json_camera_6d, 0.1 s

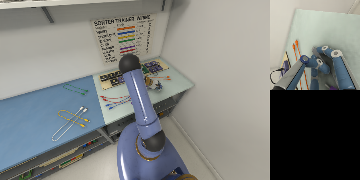R 241 -34 856, 75 19 63, -57 66 48, 23, tips 0 28 103, 14 5 146, -14 5 145. Base. Camera 654, 0 -64 -77
{"arm": {"position": [0.241, -0.034, 0.856], "rotation": [0.325, 0.726, -0.606, -0.575, 0.660, 0.483], "gripper": 0.023, "thumb": [0.000, 0.028, 0.103], "index": [0.014, 0.005, 0.146], "middle": [-0.014, 0.005, 0.145]}, "base": [0.000, 0.000, 0.000]}

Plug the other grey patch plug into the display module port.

{"arm": {"position": [0.241, -0.034, 0.856], "rotation": [0.325, 0.726, -0.605, -0.575, 0.660, 0.483], "gripper": 0.008, "thumb": [0.000, 0.028, 0.101], "index": [0.005, 0.004, 0.143], "middle": [-0.005, 0.004, 0.143]}, "base": [0.000, 0.000, 0.000]}
